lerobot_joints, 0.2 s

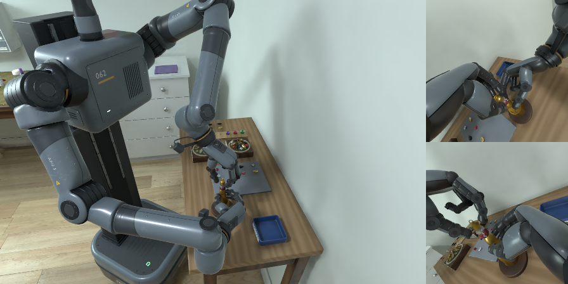R joints 22 17 -12 75 99 -83 -4, 501 -26 839, -66 70 -26, 73 69 0, 16, tips 16 29 124, 25 60 124, 6 61 124, -14 43 57. L joints 118 30 -118 104 -110 54 -65, 491 -24 900, 0 0 -100, -99 -11 0, 21, tips 17 -28 124, 25 -65 124, 6 -66 125, -13 -40 66. Torso joints 644. Base. Camera 709 -512 1441, -37 72 -59, 89 45 0
{"right_j1.pos": 22.4, "right_j2.pos": 17.4, "right_j3.pos": -12.3, "right_j4.pos": 75.0, "right_j5.pos": 99.4, "right_j6.pos": -82.9, "right_j7.pos": -4.3, "right_grip.pos": 16, "right_thumb_x.pos": 16.3, "right_thumb_y.pos": 28.7, "right_thumb_z.pos": 123.6, "right_index_x.pos": 24.7, "right_index_y.pos": 60.5, "right_index_z.pos": 124.2, "right_middle_x.pos": 5.6, "right_middle_y.pos": 61.1, "right_middle_z.pos": 123.7, "right_ring_x.pos": -13.5, "right_ring_y.pos": 42.8, "right_ring_z.pos": 56.7, "left_j1.pos": 118.1, "left_j2.pos": 29.5, "left_j3.pos": -117.7, "left_j4.pos": 104.2, "left_j5.pos": -109.6, "left_j6.pos": 54.3, "left_j7.pos": -65.4, "left_grip.pos": 22, "left_thumb_x.pos": 17.3, "left_thumb_y.pos": -27.9, "left_thumb_z.pos": 123.6, "left_index_x.pos": 25.2, "left_index_y.pos": -65.4, "left_index_z.pos": 124.3, "left_middle_x.pos": 5.6, "left_middle_y.pos": -65.6, "left_middle_z.pos": 124.7, "left_ring_x.pos": -13.1, "left_ring_y.pos": -39.8, "left_ring_z.pos": 66.4, "t1.pos": 643.8, "forward.pos": 0.0, "left.pos": 0.0, "turn_left.pos": 0.0}

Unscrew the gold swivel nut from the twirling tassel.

{"right_j1.pos": 22.4, "right_j2.pos": 17.3, "right_j3.pos": -12.3, "right_j4.pos": 74.9, "right_j5.pos": 99.4, "right_j6.pos": -82.8, "right_j7.pos": -4.4, "right_grip.pos": 1, "right_thumb_x.pos": 17.7, "right_thumb_y.pos": 59.1, "right_thumb_z.pos": 112.3, "right_index_x.pos": 23.7, "right_index_y.pos": 46.7, "right_index_z.pos": 119.0, "right_middle_x.pos": 5.6, "right_middle_y.pos": 43.0, "right_middle_z.pos": 114.4, "right_ring_x.pos": -13.5, "right_ring_y.pos": 42.8, "right_ring_z.pos": 56.8, "left_j1.pos": 118.2, "left_j2.pos": 29.2, "left_j3.pos": -117.5, "left_j4.pos": 103.9, "left_j5.pos": -108.8, "left_j6.pos": 55.3, "left_j7.pos": -64.5, "left_grip.pos": 14, "left_thumb_x.pos": 17.3, "left_thumb_y.pos": -32.3, "left_thumb_z.pos": 123.6, "left_index_x.pos": 25.3, "left_index_y.pos": -62.0, "left_index_z.pos": 124.2, "left_middle_x.pos": 5.6, "left_middle_y.pos": -61.3, "left_middle_z.pos": 124.7, "left_ring_x.pos": -13.3, "left_ring_y.pos": -40.6, "left_ring_z.pos": 65.8, "t1.pos": 643.6, "forward.pos": 0.0, "left.pos": 0.0, "turn_left.pos": 0.0}
